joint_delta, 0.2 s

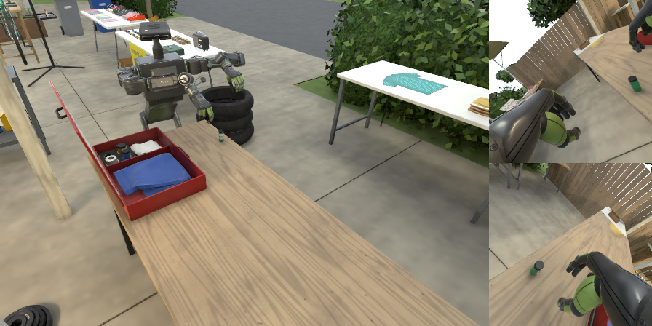R joints 99 6 -85 65 72 -70 41, 608 64 158, 0 0 -100, 93 37 0, 52, tips 15 14 125, 24 80 126, 7 80 125, -10 40 66, -22 39 59. L joints 96 86 -72 136 58 -78 62, 431 335 205, 34 6 -94, -93 -17 -34, 24, tips 15 -27 125, 21 -66 125, 4 -66 125, -12 -67 122, -28 -68 110. Torso joints 299. Base. Camera 1971 -434 890, -72 39 -58, 47 88 0

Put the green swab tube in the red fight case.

R492449506437501512467501t500500500i500500500m500500500r500500499l500500499 L500499500500500500500499t500500500i500500499m500500500r500500500l500500500 B500500500
